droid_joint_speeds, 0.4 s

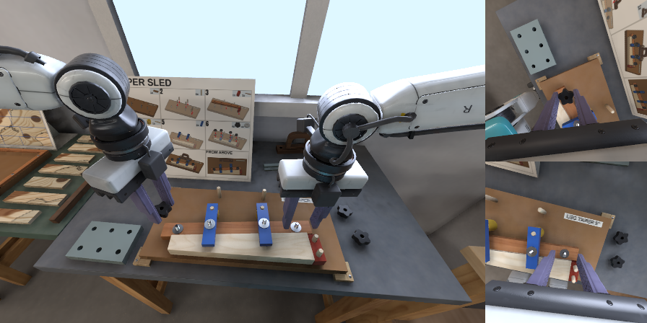R joints 119 33 -114 120 -72 73 -104, 366 -117 72, 0 0 -100, 5 -100 0, 51. L joints 126 46 -117 122 110 -78 142, 369 185 100, 1 1 -100, 96 -29 0, 35. Torso joints 325. Base. Camera 154 3 440, 74 2 -67, 3 -100 0

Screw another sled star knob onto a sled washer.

[0.12, 0.63, -0.08, 0.19, -0.07, 0.22, -0.46, 0.60, -0.04, -0.17, -0.01, 0.09, -0.03, 0.15, 0.57, 1.00, 0.000, 0.000, 0.000, 0.000]
